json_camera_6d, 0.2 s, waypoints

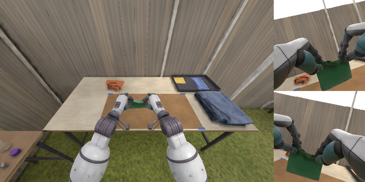R 61 72 651, -39 5 92, 0 -100 6, 0, tips 20 46 154, 30 63 155, 6 66 153. L -45 73 651, 39 5 92, 0 100 -5, 0, tips 21 -48 153, 31 -67 155, 6 -69 154. Base. Head 0 42. Camera 1550, 0 -74 -67
{"right": {"position": [0.061, 0.072, 0.651], "rotation": [-0.920, -0.019, -0.391, -0.003, -0.998, 0.056], "gripper": 0.000, "thumb": [0.020, 0.046, 0.154], "index": [0.030, 0.063, 0.155], "middle": [0.006, 0.066, 0.153]}, "left": {"position": [-0.045, 0.073, 0.651], "rotation": [0.922, -0.024, -0.386, 0.003, 0.999, -0.054], "gripper": 0.000, "thumb": [0.021, -0.048, 0.153], "index": [0.031, -0.067, 0.155], "middle": [0.006, -0.069, 0.154]}, "base": [0.000, 0.000, 0.000], "head": [-0.001, 0.732]}

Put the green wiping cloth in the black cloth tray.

{"right": {"position": [0.062, 0.072, 0.652], "rotation": [-0.920, -0.020, -0.392, -0.003, -0.998, 0.056], "gripper": 0.000, "thumb": [0.023, 0.067, 0.147], "index": [0.029, 0.052, 0.151], "middle": [0.006, 0.063, 0.152]}, "left": {"position": [-0.045, 0.073, 0.652], "rotation": [0.922, -0.024, -0.385, 0.003, 0.999, -0.054], "gripper": 0.000, "thumb": [0.023, -0.063, 0.148], "index": [0.029, -0.054, 0.151], "middle": [0.006, -0.067, 0.152]}, "base": [0.006, -0.027, 0.000], "head": [-0.001, 0.731]}
